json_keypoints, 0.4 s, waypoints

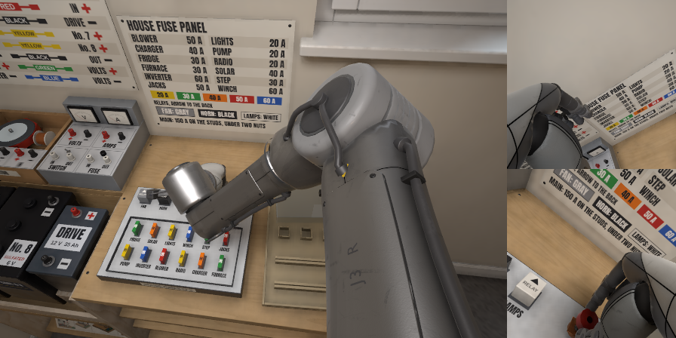R 703 -52 77, 4 -4 -100, 99 -10 4, 11, tips 15 31 134, 17 69 135, 7 48 68, -11 47 60. L 688 70 619, 0 0 -100, -100 0 0, 104, tips 9 10 133, 25 -112 135, 7 -113 135, -11 -113 131. Base. Camera 257 -187 711, 65 4 -76, 2 -100 -3
{"right": {"points": [698.4, -47.0, 196.3, 687.2, -50.3, 75.9, 718.3, -53.5, 77.1], "thumb": [15.4, 31.3, 133.8], "index": [16.8, 69.1, 135.2], "middle": [7.2, 48.5, 67.6], "ring": [-10.9, 47.1, 60.1]}, "left": {"points": [688.7, 70.2, 738.9, 626.6, 70.4, 619.0, 750.3, 70.4, 618.8], "thumb": [8.8, 9.9, 133.1], "index": [24.9, -112.5, 134.8], "middle": [6.5, -112.6, 135.3], "ring": [-11.3, -113.2, 131.3]}, "base": [0.0, 0.0, 0.000]}

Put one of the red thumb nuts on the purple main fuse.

{"right": {"points": [697.7, -47.0, 191.7, 692.1, -50.8, 71.5, 712.0, -52.9, 72.3], "thumb": [13.4, 42.4, 130.8], "index": [18.5, 57.2, 132.0], "ring": [-10.9, 47.2, 60.1]}, "left": {"points": [688.5, 70.4, 738.9, 626.5, 70.5, 619.0, 750.2, 70.5, 618.8]}, "base": [0.0, 0.2, 0.000]}
